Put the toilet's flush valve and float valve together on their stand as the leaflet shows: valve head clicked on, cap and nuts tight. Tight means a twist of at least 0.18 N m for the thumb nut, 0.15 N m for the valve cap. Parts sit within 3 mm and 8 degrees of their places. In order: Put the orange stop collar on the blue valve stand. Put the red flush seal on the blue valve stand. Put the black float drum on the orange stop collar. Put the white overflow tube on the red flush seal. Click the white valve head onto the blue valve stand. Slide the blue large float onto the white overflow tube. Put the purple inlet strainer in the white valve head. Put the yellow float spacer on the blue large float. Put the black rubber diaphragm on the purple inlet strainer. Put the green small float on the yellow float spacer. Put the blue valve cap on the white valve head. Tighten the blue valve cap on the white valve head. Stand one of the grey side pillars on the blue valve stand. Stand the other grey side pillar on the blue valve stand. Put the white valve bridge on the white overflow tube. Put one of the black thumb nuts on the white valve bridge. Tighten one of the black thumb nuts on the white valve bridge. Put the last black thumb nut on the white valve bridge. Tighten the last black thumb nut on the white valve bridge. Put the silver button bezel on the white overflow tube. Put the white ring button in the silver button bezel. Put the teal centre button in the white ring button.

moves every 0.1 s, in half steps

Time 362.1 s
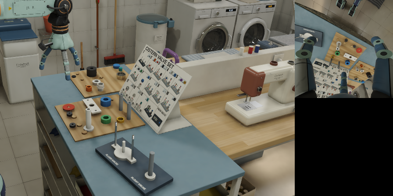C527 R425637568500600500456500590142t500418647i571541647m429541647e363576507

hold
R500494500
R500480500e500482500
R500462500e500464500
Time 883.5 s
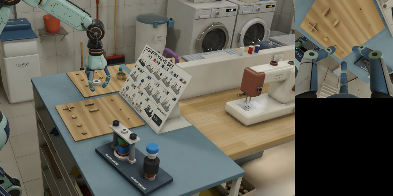C527 R453669601500600500572500431050t500467647i529517647m471516647e376569589

B498537500
B498538500
B497538500
B497539500
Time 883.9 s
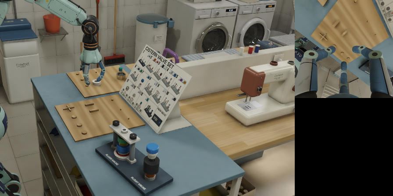C527 R445669616499600500572501431050t500467647i529517647m471516647e368569604

B497540501
B497540501
B498540500
B498540499
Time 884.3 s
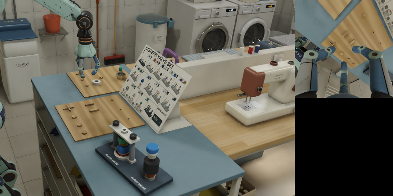C527 R437669632500600500572500431050t500467647i529517647m471516647e360569619

B497541500
B497541500
B497541500
B497541500
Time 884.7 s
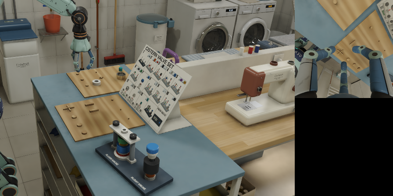C527 R429669648500600500572500431050t500467647i529517647m471516647e352569635

B497541500
B497541500
B497541500
B498540500
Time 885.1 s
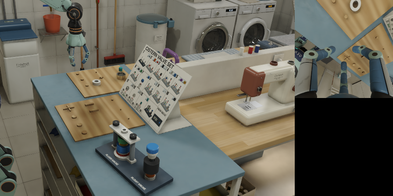C527 R420669664500600500572500431050t500467647i529517647m471516647e343569651

B498540500
B497540500
B497539500
B497538500
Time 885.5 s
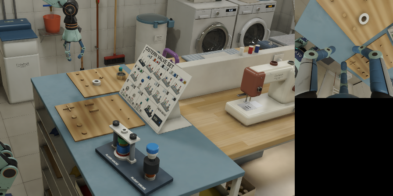C527 R412669679500600500572500431050t500467647i529517647m471516647e335569667

B498539500
B498539500
B497537500
B497536500
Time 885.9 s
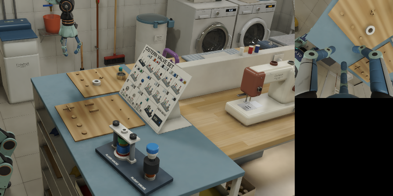C527 R405669694500600500572500431050t500467647i529517647m471516647e328569682

B498535501
B498535501
B498534500
B498533499
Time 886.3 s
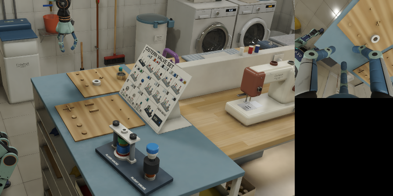C527 R398669708500600500572500431050t500467647i529517647m471516647e321569695

B498532500
B497531500
B498530500
B498528500
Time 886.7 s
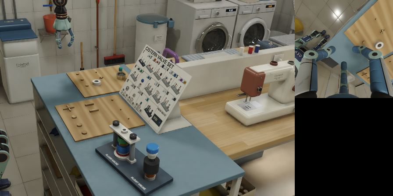C527 R391669720500600500572500431050t500467647i529517647m471516647e314569708

B498528500
B498527500
B498525500
B498524500
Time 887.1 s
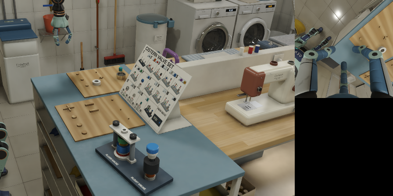C527 R386669730500600500572500431050t500467647i529517647m471516647e309569718

B499523500
B499521500
B499519500
B499519500
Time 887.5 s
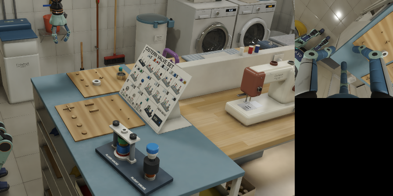C527 R383669737500600500572500431050t500467647i529517647m471516647e305569726

B499517500
B499515500
B499514500
B499512500
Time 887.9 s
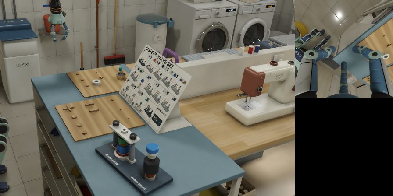C527 R379669743500600500572500431050t500467647i529517647m471516647e302569733

B499511500
B499510500
B499508500
B500506500
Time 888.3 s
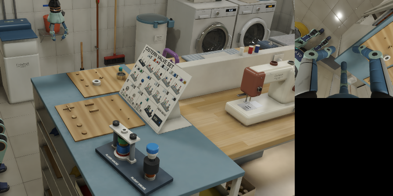C527 R377669748500600500572500431050t500467647i529517647m471516647e299569736

B500505500
hold
B500501500
B502504500
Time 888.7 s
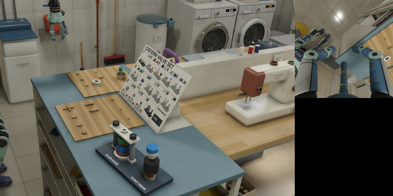C527 R377669748500600500572500431050t500467647i529517647m471516647e299569738

B508510501
B515518501
B521525501
B524529500
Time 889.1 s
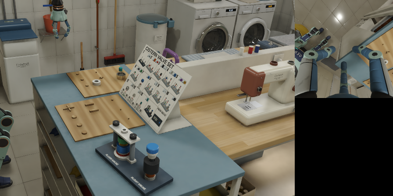C527 R379669757500600500572501431050t500467647i529517647m471516647e301569746

B523528500
B519524501
B513517501
B507509500
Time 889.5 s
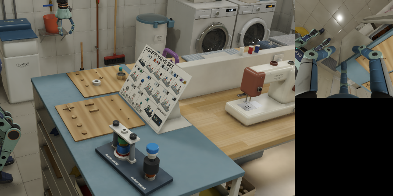C527 R383669772499600500572500431050t500467647i529517647m471516647e305569760

B505502500
B512500500
B523500500
B535501500
